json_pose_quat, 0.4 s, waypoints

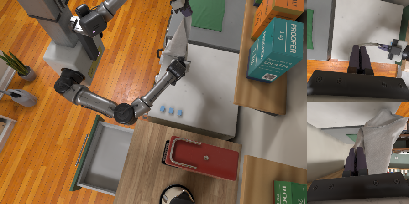R 619 62 1077, 17 70 -70, -98 7 -17, 2. L 583 216 1282, 60 -4 -80, -4 -100 3, 2. Base. Camera 598 -535 2036, -8 32 -94, 97 24 0
{"right": {"position": [0.619, 0.062, 1.077], "rotation": [0.332, -0.651, 0.652, 0.202], "gripper": 0.002}, "left": {"position": [0.583, 0.216, 1.282], "rotation": [0.019, 0.948, -0.013, 0.318], "gripper": 0.002}, "base": [0.000, 0.000, 0.000]}

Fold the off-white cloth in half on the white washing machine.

{"right": {"position": [0.636, 0.010, 1.143], "rotation": [0.295, -0.676, 0.675, 0.017], "gripper": 0.001}, "left": {"position": [0.607, 0.227, 1.274], "rotation": [0.036, 0.909, -0.046, 0.414], "gripper": 0.000}}
